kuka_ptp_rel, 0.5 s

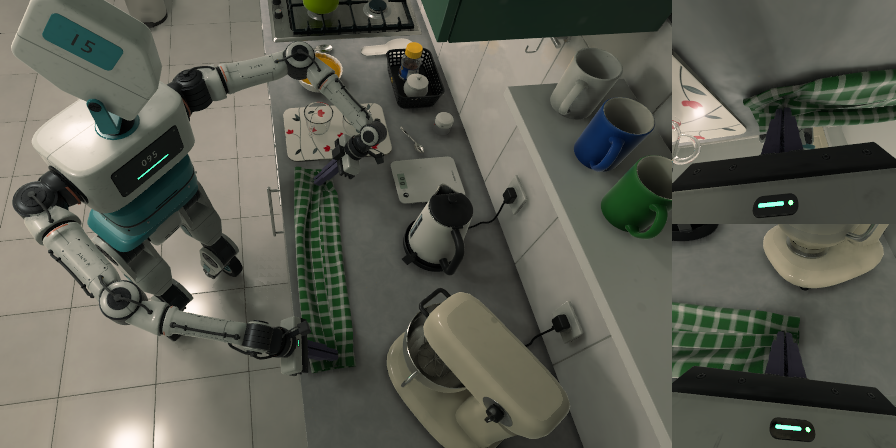R joints 81 11 -87 40 95 -43 -17, 758 -44 25, 51 44 -74, 65 -76 0, 3. L joints 101 61 -119 72 129 -96 49, 393 375 28, -43 -40 -81, 68 -73 0, 3. Torso joints 374. Camera 898 -325 1237, -26 43 -86, 80 59 5

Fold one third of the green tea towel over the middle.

R: PTP_REL {A1 -0.41, A2 -0.12, A3 0.42, A4 -0.36, A5 0.26, A6 0.53, A7 -0.60}
R: GRIP(5.0)
L: PTP_REL {A1 -0.36, A2 -0.26, A3 0.00, A4 -0.53, A5 -0.07, A6 0.12, A7 -0.34}
L: GRIP(5.3)
